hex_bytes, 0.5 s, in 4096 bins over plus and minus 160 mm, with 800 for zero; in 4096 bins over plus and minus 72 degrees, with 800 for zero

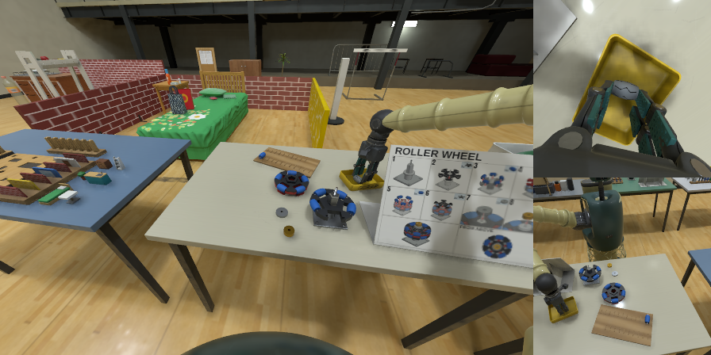R 416 451 625, 0 100 0, -35 0 94, 39. Base. Camera 492, 0 60 80, 100 0 0

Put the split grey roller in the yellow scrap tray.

7F98018098008008007FF800800800
